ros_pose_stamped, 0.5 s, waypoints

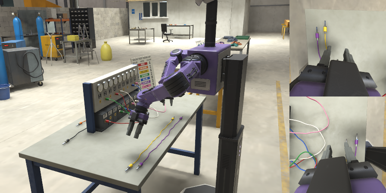R 341 -57 124, 15 -51 -85, -96 -29 0, 42. L 308 468 119, 11 51 -85, 99 -16 3, 42. Base. Camera -369 1524 729, 47 -83 -30, -87 -49 -2
right_pose: {position: {x: 0.3411, y: -0.0572, z: 0.1242}, orientation: {x: 0.771, y: -0.573, z: 0.222, w: 0.165}}
right_gripper: {position: 0.0423}
left_pose: {position: {x: 0.3077, y: 0.4681, z: 0.1188}, orientation: {x: -0.729, y: -0.628, z: -0.218, w: 0.165}}
left_gripper: {position: 0.0424}
base: {forward: 0.0000, left: 0.0000, turn_left: 0.000}

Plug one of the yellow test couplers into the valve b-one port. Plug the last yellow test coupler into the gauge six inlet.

right_pose: {position: {x: 0.3049, y: -0.0313, z: 0.0743}, orientation: {x: 0.702, y: -0.664, z: 0.188, w: 0.178}}
left_pose: {position: {x: 0.2627, y: 0.5497, z: 0.0719}, orientation: {x: -0.656, y: -0.709, z: -0.179, w: 0.190}}
base: {forward: -0.0001, left: 0.0000, turn_left: 0.000}
